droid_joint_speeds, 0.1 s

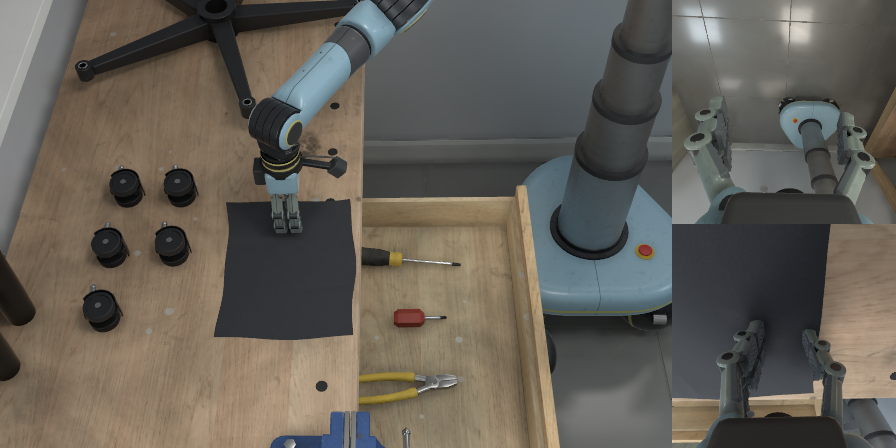R joints 35 48 44 38 -89 57, 437 -684 169, 0 -1 -100, -100 -1 0, 42. L joints 53 0 63 0 -115 0, 615 241 289, 0 0 -100, 0 -100 0, 104. Torso joints 515. Camera 1361 -504 1362, -60 -7 -80, -3 100 -6

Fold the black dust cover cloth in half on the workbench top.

[-0.76, 0.35, 0.68, 0.65, 0.02, 0.31, 0.60, -0.01, -0.01, 0.04, -0.01, -0.02, 0.00, 0.00, 0.000]
